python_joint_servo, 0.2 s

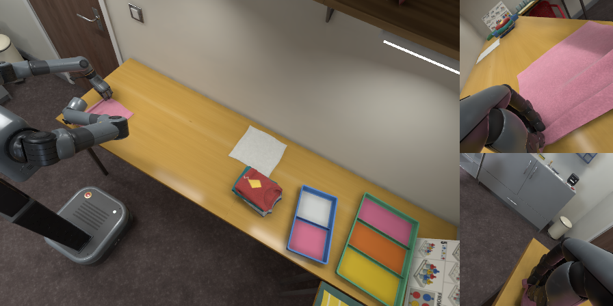R joints 60 24 -96 100 48 -33 14, 374 164 838, 1 0 -100, 3 100 0, 0, tips 17 44 121, 25 58 125, 6 56 125, -13 52 121. L joints 48 40 -55 66 100 -62 -73, 600 155 838, 0 0 -100, 1 100 0, 0, tips 18 -44 120, 25 -59 124, 6 -58 124, -13 -54 121. Torso joints 741. Base. Camera -48 -911 2115, 48 16 -86, 48 -87 11
right.servo_j([1.055, 0.415, -1.675, 1.748, 0.844, -0.575, 0.242])
right.gripper.move(0.000)
right.move_thumb(0.017, 0.044, 0.121)
right.move_index(0.025, 0.058, 0.125)
right.move_middle(0.006, 0.056, 0.125)
right.move_ring(-0.013, 0.052, 0.121)
left.servo_j([0.831, 0.691, -0.955, 1.153, 1.737, -1.090, -1.268])
left.gripper.move(0.000)
left.move_thumb(0.018, -0.044, 0.120)
left.move_index(0.025, -0.059, 0.124)
left.move_middle(0.006, -0.058, 0.124)
left.move_ring(-0.013, -0.054, 0.121)
torso.move(0.741)
base.move(0.000, 0.000, 0.000)

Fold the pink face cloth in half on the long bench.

right.servo_j([1.059, 0.431, -1.672, 1.770, 0.844, -0.585, 0.247])
right.move_thumb(0.022, 0.072, 0.105)
right.move_index(0.023, 0.036, 0.115)
right.move_middle(0.006, 0.045, 0.119)
right.move_ring(-0.013, 0.050, 0.121)
left.servo_j([0.834, 0.700, -0.956, 1.177, 1.731, -1.091, -1.246])
left.move_thumb(0.022, -0.071, 0.106)
left.move_index(0.023, -0.038, 0.115)
left.move_middle(0.006, -0.049, 0.119)
left.move_ring(-0.013, -0.055, 0.121)
